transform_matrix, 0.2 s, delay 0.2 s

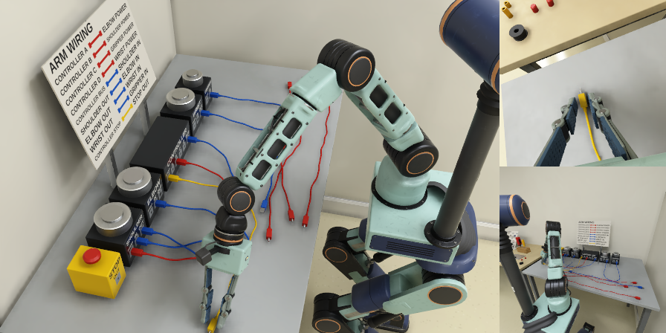R 412 483 32, 7 50 -87, 99 -12 1, 25. Base. Camera 188 1059 1055, 17 -71 -68, -97 -24 0
matrix: 0.104 0.992 0.065 0.412 0.860 -0.122 0.495 0.483 0.499 0.005 -0.866 0.032; gripper: 0.025
base: 0.000 0.000 0.000

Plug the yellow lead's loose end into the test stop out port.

matrix: 0.107 0.992 0.069 0.413 0.859 -0.127 0.495 0.483 0.500 0.006 -0.866 0.028
